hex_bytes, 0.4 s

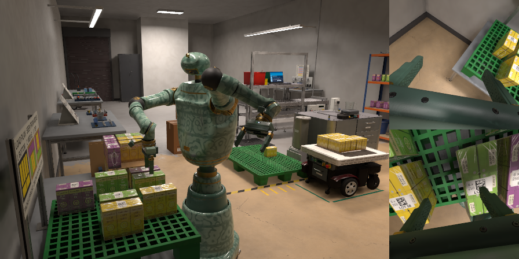R -231 513 1389, -1 100 0, -37 0 93, 90. L 223 323 1134, -51 66 -56, -74 0 67, 110. Base. Camera 838, 0 22 98, 100 0 0

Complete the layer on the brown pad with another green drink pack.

8008008008008008002F3800800800800800800000704585802
